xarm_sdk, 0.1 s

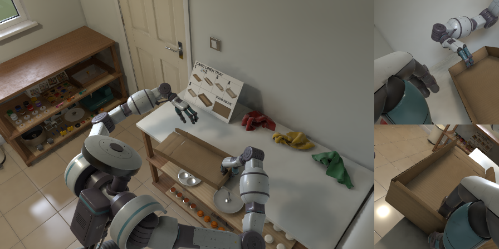R 703 -181 825, 0 1 -100, -27 96 0, 3, tips 23 50 151, 29 74 154, 6 72 153. L 798 238 923, 4 -49 -87, -8 87 -50, 75, tips 22 -11 154, 30 -105 155, 6 -107 154. Base. Camera -144 -809 2293, 47 53 -71, 71 -70 -6
right.set_servo_cartesian([702.6, -180.6, 825.4, 179.7, 0.1, -164.2])
right.set_gripper_position(22)
right.move_thumb(22.6, 49.5, 150.7)
right.move_index(29.1, 74.3, 153.6)
right.move_middle(6.2, 71.6, 152.9)
left.set_servo_cartesian([797.8, 237.8, 922.7, -150.3, -0.4, -175.1])
left.set_gripper_position(534)
left.move_thumb(21.7, -10.7, 153.6)
left.move_index(29.8, -104.9, 154.6)
left.move_middle(6.2, -107.0, 154.3)
base.move(0.0, 0.0, 0.0)

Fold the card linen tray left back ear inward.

right.set_servo_cartesian([702.3, -180.7, 825.0, 179.9, 0.0, -164.1])
right.set_gripper_position(0)
right.move_thumb(24.7, 73.2, 140.1)
right.move_index(29.0, 55.0, 146.2)
right.move_middle(6.5, 65.6, 150.3)
left.set_servo_cartesian([799.6, 241.5, 921.8, -150.2, -0.2, -175.0])
left.set_gripper_position(532)
left.move_thumb(21.8, -10.2, 153.6)
left.move_index(29.6, -104.7, 154.6)
left.move_middle(6.2, -105.4, 154.3)
base.move(0.0, 0.1, 0.0)
